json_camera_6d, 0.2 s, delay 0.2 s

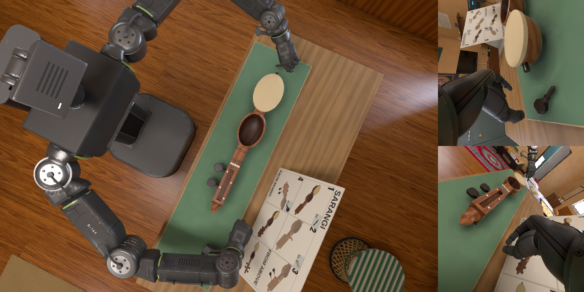R 64 279 968, 6 11 99, 42 -90 7, 0, tips 13 31 105, 14 48 106, 5 37 62, -8 34 55, -18 33 50. L 269 -312 1039, 58 5 81, -6 -99 11, 32, tips 13 -9 104, 13 -70 105, 5 -37 62, -8 -34 55, -18 -33 50. Base. Camera 1095, -1 -9 -100
{"right": {"position": [0.064, 0.279, 0.968], "rotation": [-0.903, -0.417, 0.103, 0.425, -0.902, 0.072], "gripper": 0.000, "thumb": [0.013, 0.031, 0.105], "index": [0.014, 0.048, 0.106], "middle": [0.005, 0.037, 0.062], "ring": [-0.008, 0.034, 0.055], "little": [-0.018, 0.033, 0.050]}, "left": {"position": [0.269, -0.312, 1.039], "rotation": [-0.814, 0.114, 0.570, -0.063, -0.992, 0.109], "gripper": 0.032, "thumb": [0.013, -0.009, 0.104], "index": [0.013, -0.070, 0.105], "middle": [0.005, -0.037, 0.062], "ring": [-0.008, -0.034, 0.055], "little": [-0.018, -0.033, 0.050]}, "base": [0.000, 0.000, 0.000]}

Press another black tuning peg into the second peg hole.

{"right": {"position": [0.064, 0.279, 0.968], "rotation": [-0.902, -0.418, 0.104, 0.426, -0.901, 0.076], "gripper": 0.000, "thumb": [0.013, 0.031, 0.105], "index": [0.014, 0.048, 0.106], "middle": [0.005, 0.037, 0.062], "ring": [-0.008, 0.033, 0.055], "little": [-0.018, 0.032, 0.051]}, "left": {"position": [0.286, -0.330, 1.061], "rotation": [-0.825, 0.139, 0.547, -0.104, -0.990, 0.094], "gripper": 0.032, "thumb": [0.013, -0.009, 0.104], "index": [0.013, -0.070, 0.105], "middle": [0.005, -0.037, 0.063], "ring": [-0.008, -0.034, 0.054], "little": [-0.018, -0.033, 0.050]}, "base": [0.000, 0.000, 0.000]}
